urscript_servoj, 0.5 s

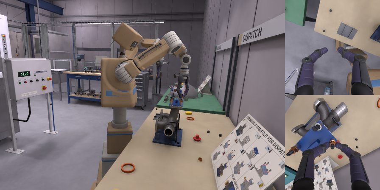R joints 129 13 -117 90 -73 37 140, 411 -168 280, 0 0 -100, 91 41 0, 12, tips 0 -14 146, 0 14 146. L joints 151 30 -137 99 -75 48 -127, 375 320 352, 0 0 -100, 0 -100 0, 26, tips 0 22 146, 0 -21 147. Torso joints 567. Base. Camera -31 -1230 523, 16 96 -22, 99 -15 4
servoj([2.2562, 0.2289, -2.0442, 1.5722, -1.2749, 0.6535, 2.4368]) # right
rq_move(232) # right
set_thumb([0.000, -0.014, 0.146]) # right
set_index([0.000, 0.014, 0.146]) # right
servoj([2.6424, 0.5171, -2.3879, 1.7200, -1.3130, 0.8329, -2.2097]) # left
rq_move(202) # left
set_thumb([0.000, 0.022, 0.146]) # left
set_index([0.000, -0.021, 0.147]) # left
set_torso([0.567])
set_base([0.000, 0.000, 0.0000])

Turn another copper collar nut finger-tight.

servoj([2.2497, 0.2255, -2.0291, 1.5607, -1.2977, 0.6501, 2.8431]) # right
rq_move(217) # right
set_thumb([0.000, -0.019, 0.146]) # right
set_index([0.000, 0.018, 0.147]) # right
servoj([2.6426, 0.5140, -2.3896, 1.7147, -1.3142, 0.8359, -2.2136]) # left
set_torso([0.566])
